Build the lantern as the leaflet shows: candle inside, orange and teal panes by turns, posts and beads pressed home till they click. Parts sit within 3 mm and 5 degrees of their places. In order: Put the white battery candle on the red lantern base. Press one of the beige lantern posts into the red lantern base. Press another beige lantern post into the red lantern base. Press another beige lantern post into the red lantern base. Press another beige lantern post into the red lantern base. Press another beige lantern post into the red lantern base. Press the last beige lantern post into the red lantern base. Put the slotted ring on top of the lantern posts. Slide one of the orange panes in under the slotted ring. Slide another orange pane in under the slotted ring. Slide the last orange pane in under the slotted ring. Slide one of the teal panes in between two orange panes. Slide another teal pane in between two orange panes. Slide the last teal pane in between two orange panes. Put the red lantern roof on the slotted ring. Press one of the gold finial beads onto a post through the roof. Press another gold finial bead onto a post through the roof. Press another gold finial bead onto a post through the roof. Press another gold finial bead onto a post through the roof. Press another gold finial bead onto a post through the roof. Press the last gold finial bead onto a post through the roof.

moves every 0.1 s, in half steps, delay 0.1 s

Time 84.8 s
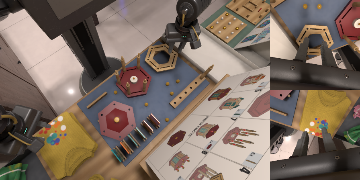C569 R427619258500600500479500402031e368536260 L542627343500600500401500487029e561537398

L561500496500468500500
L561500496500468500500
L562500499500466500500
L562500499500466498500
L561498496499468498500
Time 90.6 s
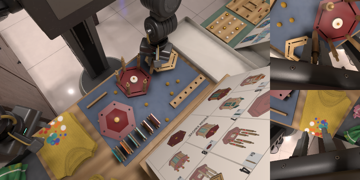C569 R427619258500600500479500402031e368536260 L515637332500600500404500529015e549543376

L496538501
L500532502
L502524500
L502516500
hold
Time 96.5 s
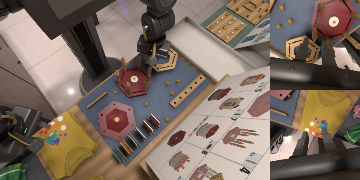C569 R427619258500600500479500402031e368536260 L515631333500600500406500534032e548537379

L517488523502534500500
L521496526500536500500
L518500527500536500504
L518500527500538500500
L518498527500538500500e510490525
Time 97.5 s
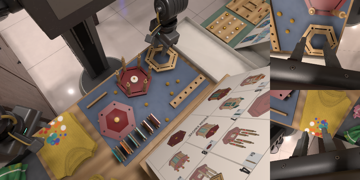C569 R427619258500600500479500402031e368536260 L524629346500600500445500583041e556534391

L521500526500536500504
L520502527502536500500e508494525
L520504527500536498500
L521510526500536498500
L520516527500536500500
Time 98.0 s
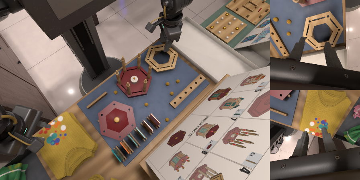C569 R427619258500600500479500402031e368536260 L530630353500600500480500598045e560533400

L518520527500538500500
L519522525500538500503
L516524527500536500500
L516524527500536500500
L518524527500536500500e512512519
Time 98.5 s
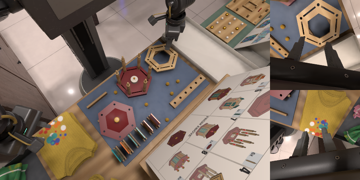C569 R427619258500600500479500402031e368536260 L535636360500600500515500599048e564538406

L521526526500536500500
L519524525500536500500
L519524525500538500500
L519522525500538500505
L519522525500536500503
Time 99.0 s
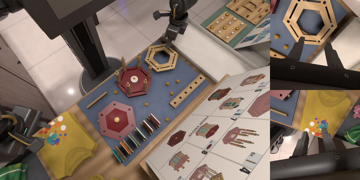C569 R427619258500600500479500402031e368536260 L540643367500600500548500588052e568542412

L518522527500536500500
L517524525500536498500e516536527
L515534522500532498500
L512546517500524500500
L508558510500512500500
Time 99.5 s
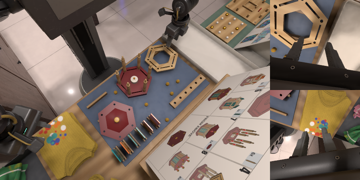C569 R427619258500600500479500402031e368537261 L544652373500600500572500569051e572552418

L503566505500504500500
L500562502e511564497
L500554502
L500544500
L500534500
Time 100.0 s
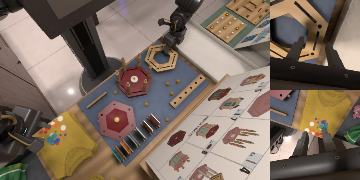C569 R427619258500600500479500402031e368536260 L545667374500600501573500568051e574565416

L498522500
L498514500
L500508500
hold
hold
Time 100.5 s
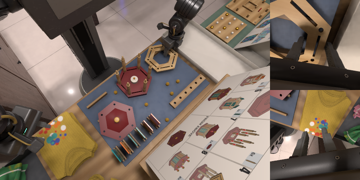C569 R427619258500600500479500402031e368536260 L545671374500600500573500568051e574568416

hold
L500498500500500500460
L500498500500500500460
L500500500500500500460
L500500500500500500461
hold
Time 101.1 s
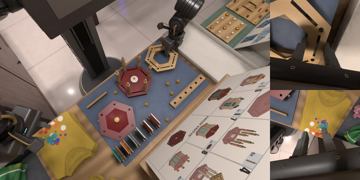C569 R427619258500600500479500402031e368536260 L545671374500600500573500568038e574568416

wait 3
L500494500
L500486500
L500474498
L498462500
L499448498
L500440498
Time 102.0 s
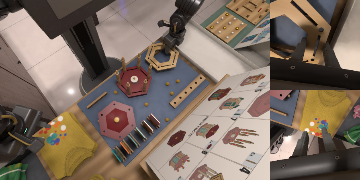C569 R427619258500600500479500402031e368536260 L545664374500600500573500568038e574563417

L502434499
L502432500
L500432502e492448517
L498432501
L498430500
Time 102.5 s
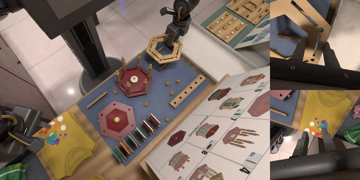C569 R427619258500600500479500402031e368536260 L545648374500600500573500568038e573552421

L499430498
L497438495
L492446492
L480462481e485466484
L468476470
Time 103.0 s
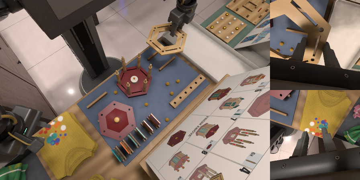C569 R427619258500600500479500402031e368536260 L544631373500600500573500568038e570541424

L460488460
L455496454
L452502453
L451504455
L449502455e474492436
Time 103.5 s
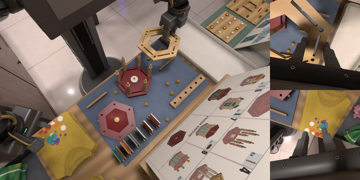C569 R427619257500600500479500402031e368537260 L532628361501600501573499568038e564537406

L445500454
L448500452
L448500452
L452498453
L453498456
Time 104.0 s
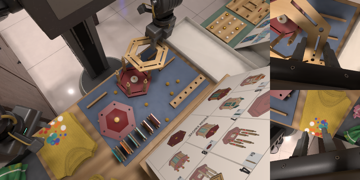C569 R427619257500600500479500402031e368536260 L518628348500600501573499568038e555536389

L456498459
L461502464e467496457
L472510473
L483516484
L493522494
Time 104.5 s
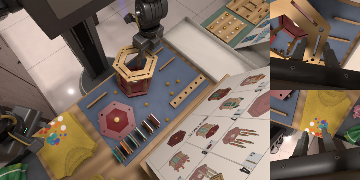C569 R427619257500600500479500402031e368536260 L509630339500600501573499568038e548536378

L498522500
L500518502
L500510500
hold
hold
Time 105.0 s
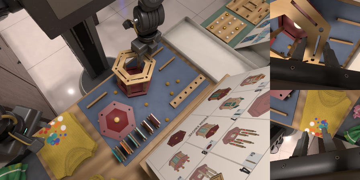C569 R427619258500600500479500402031e368536260 L508634338500600500573500568038e548539377

hold
L500504502500502500500
L497508503
L498510501498502501500
L500512500
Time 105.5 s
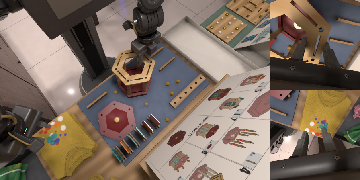C569 R427619257500600500479500402031e368536260 L508635339500600500574500567038e549541377

L500512500
L500510500
L500510500
L500508502
L500504502
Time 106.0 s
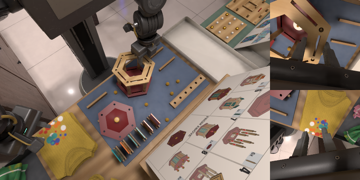C569 R427619257500600500479500402031e368536260 L508638339500600500574500567038e549543376

hold
hold
L498504500
L498506500
L500508502
L500510502
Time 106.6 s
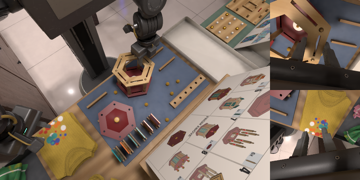C569 R427619258500600500479500402031e368536260 L508639339500600499574500567038e549544376

L500512502
L498510500
L498508500
L500508500
hold
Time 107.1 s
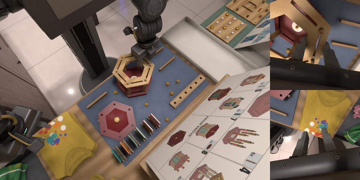C569 R427619258500600500479500402031e368536260 L508642339500600499574501567038e550546375

hold
L500504500500500500515
hold
hold
L500502500
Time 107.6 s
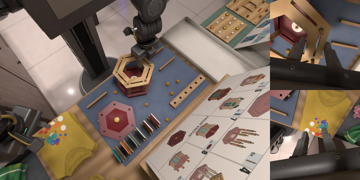C569 R427619258500600500479500402031e368536260 L508643339500600500574500567053e549547374

hold
hold
L500496502
L500488500
L502476500
L500462502
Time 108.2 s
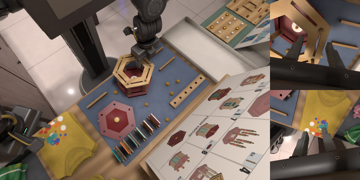C569 R427619258500600500479500402031e368536260 L508641339500600500574500567053e549545375

L501450502
L505442503
L515448508501494504507e506462534
L526466512502480511500
L537482517502472517513
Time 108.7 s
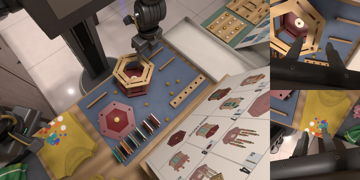C569 R427619258500600500479500402031e368537260 L510628340498600500571502570056e552536384

L543490519502470519500
L545494519502470519506
L541494516502470519500
L539494516502468519507
L539494516502468519500
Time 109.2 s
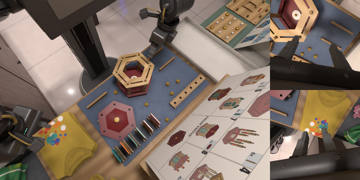C569 R427619258500600500479500402031e368537260 L521626344481598498548511587078e564542401

L541494516502470519506
L543494517502470519500
L541494516502470517506
L541496516502468517500
L543494517502468519507e517516558
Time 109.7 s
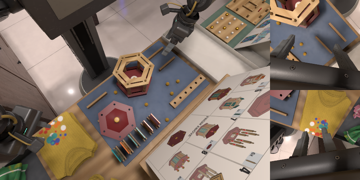C569 R427619258500600500479500402031e368537260 L532624349466594492518515597091e571548416

L545494517502470519500
L546492515502472517505
L542494514502472517500
L536494511501474515504
L531494509501478513500
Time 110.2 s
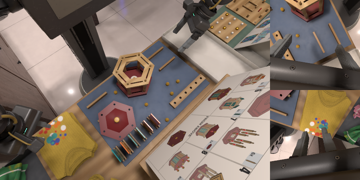C569 R427619258500600500479500402031e368536260 L544623353454587482488515598107e573553430

L525494508502482511500
L519496505500486508500
L514496503501490506503
L509498504501494502500
L505498503500496502500
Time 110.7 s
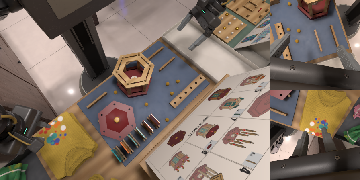C569 R427619258500600500479500402031e368536260 L549621354450583476474513596110e574555434

hold
L500500500500500500500
hold
hold
R508500502500502500503
